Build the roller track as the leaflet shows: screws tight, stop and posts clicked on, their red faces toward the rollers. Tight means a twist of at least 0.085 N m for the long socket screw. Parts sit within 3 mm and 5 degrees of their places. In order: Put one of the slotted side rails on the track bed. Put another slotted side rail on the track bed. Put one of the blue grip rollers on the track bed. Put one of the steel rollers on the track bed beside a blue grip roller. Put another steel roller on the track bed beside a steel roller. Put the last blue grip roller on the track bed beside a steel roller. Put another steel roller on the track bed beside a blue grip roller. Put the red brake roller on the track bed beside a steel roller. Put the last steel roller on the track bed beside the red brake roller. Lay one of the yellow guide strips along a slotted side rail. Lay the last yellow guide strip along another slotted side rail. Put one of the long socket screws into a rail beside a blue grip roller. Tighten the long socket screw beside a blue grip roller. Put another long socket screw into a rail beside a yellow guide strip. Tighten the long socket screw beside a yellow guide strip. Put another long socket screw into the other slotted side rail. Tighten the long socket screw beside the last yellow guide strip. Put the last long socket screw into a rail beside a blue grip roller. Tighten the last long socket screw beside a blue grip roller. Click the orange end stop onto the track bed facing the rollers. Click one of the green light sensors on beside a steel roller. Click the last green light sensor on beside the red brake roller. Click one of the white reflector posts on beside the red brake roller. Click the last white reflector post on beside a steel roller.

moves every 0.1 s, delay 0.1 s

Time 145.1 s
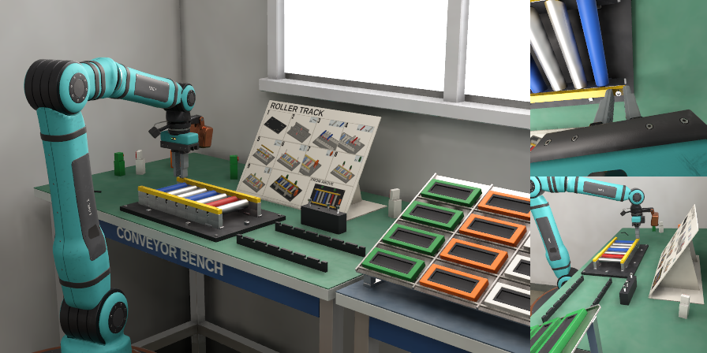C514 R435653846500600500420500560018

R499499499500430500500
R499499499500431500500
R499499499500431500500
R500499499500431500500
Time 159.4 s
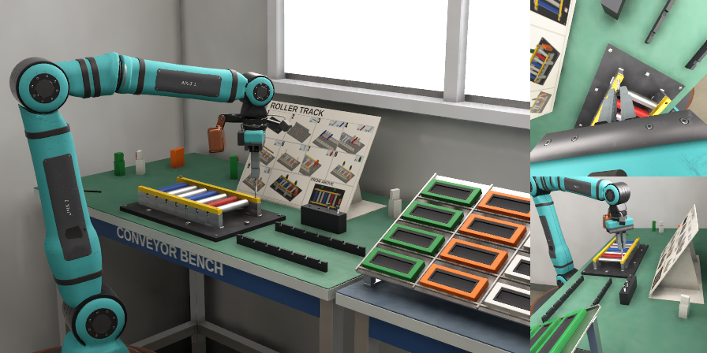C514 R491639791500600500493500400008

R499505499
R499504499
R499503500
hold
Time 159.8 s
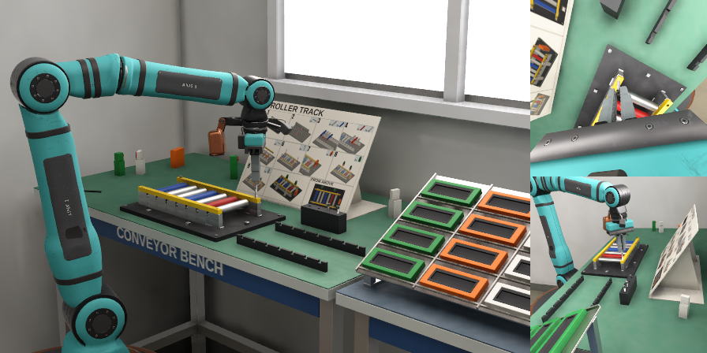C514 R491641791500600500493500400008

hold
hold
R499509499
R499517499
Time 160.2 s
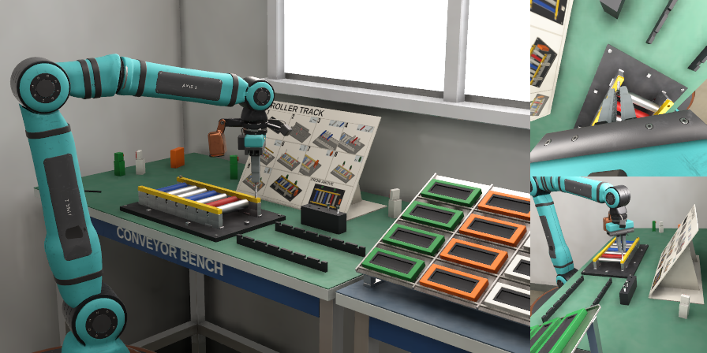C514 R491642791500600500493500400008

R499524499
R499522500
R499517500501500500500
R499511500
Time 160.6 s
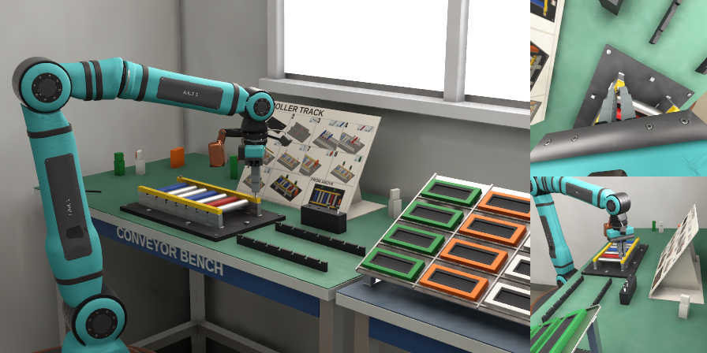C514 R491650791500600500493500400008

R499505499
R499501499500500500500
hold
hold
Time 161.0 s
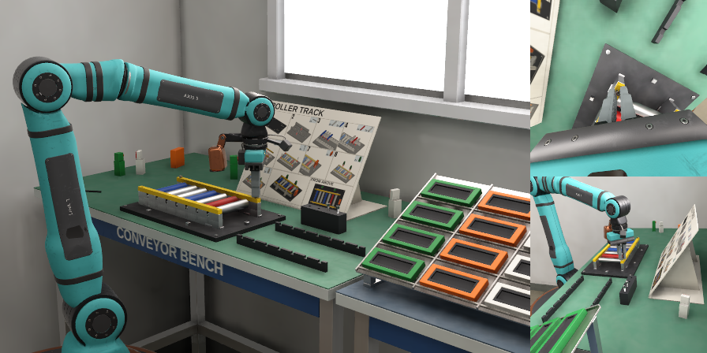C514 R491652791500600501493501400008

R500499500500522500500
R499499500499545500500
R499499500499563500500
R499499500500567500500
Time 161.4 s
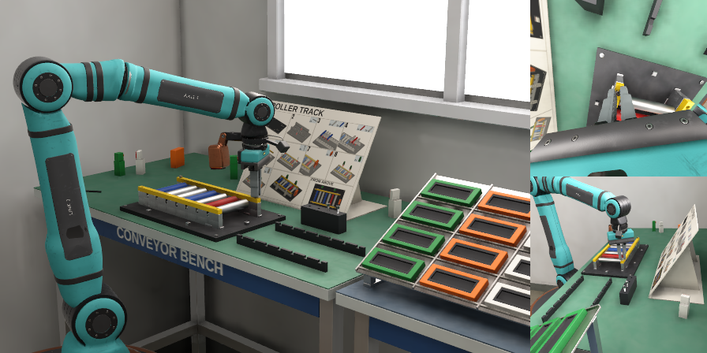C514 R491652791500600500462500407008

R499499500501567500500
R499499500501567500500
R499499500500567500500
R499499500500568499500
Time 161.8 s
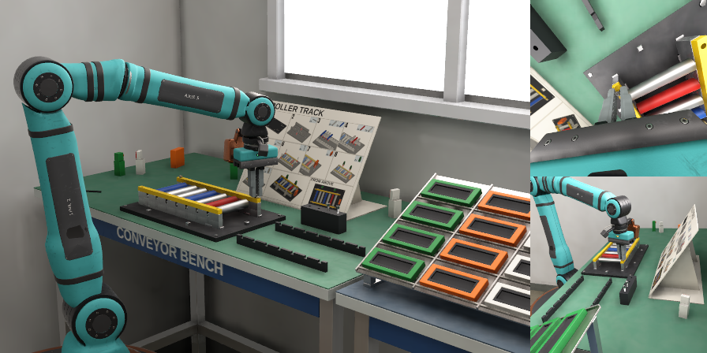C514 R491652791500600500407500463008

R499499500500568499500
R499499500500568499500
R499499500500567500500
R499499499500567500500
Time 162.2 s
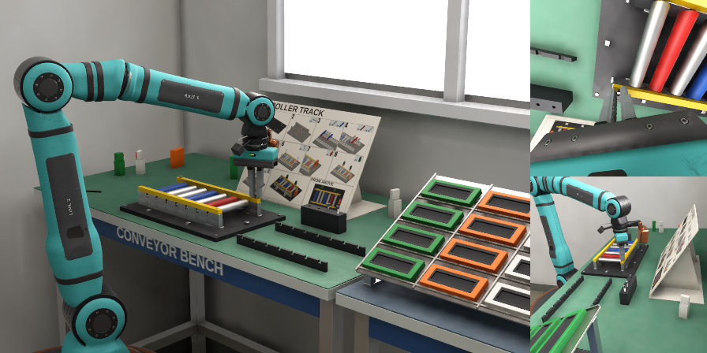C514 R491652791500600500409500542008

R499499500500567499500
R499499500500568499500
R499499500500568500500
R499499500500568500500
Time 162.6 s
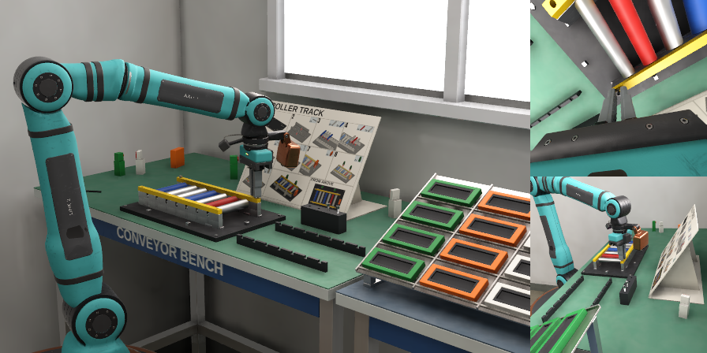C514 R491652791500600500467500595008

R499499500500567500500
R499499500500567500500
R499499500500567500500
R499499500500568500500
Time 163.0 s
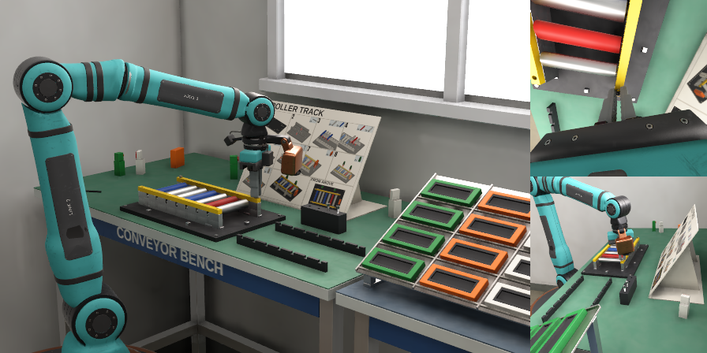C514 R491652791500600500536500593008

R499499500500568500500
R499499500500568500500
R499499500500567500500
R499499500500567500500
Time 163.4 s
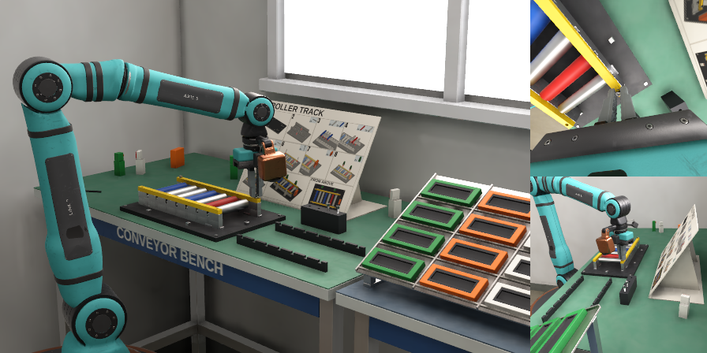C514 R491652791500600500596500528008

R499499500500567501500
R499499500500568501500
R499499500500567500510
R499499500500552500509
